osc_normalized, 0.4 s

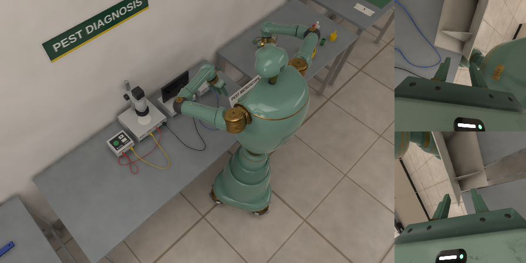R 325 -400 293, -42 30 -86, 88 -10 -46, 48. L 325 -1 288, -42 -30 -85, -88 -10 47, 45. Base. Camera -464 958 1854, 38 -36 -85, -68 -73 0

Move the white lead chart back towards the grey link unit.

[-0.087, -0.130, 0.024, 0.017, 0.042, 0.138, 0.13, -0.087, -0.123, 0.050, -0.012, 0.056, -0.144, 0.18, 0.000, 0.000, 0.000]
